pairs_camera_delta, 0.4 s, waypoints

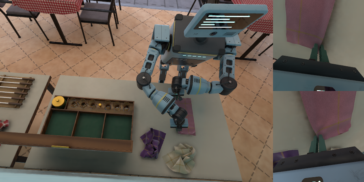R 296 273 1019, 18 62 77, 98 -5 -19, 5. L 310 60 1141, 18 55 82, -98 4 18, 8. Base. Camera 1022, 6 -50 -86

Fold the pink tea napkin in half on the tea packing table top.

R: position x=+0 y=+0 z=-1 rotation rx=+0.0 ry=+0.0 rz=-0.1 grip=+21 | L: position x=+0 y=-1 z=-1 rotation rx=+0.0 ry=+0.0 rz=-0.1 grip=+18 | base forward=+0 left=+0 turn_left=+0.0
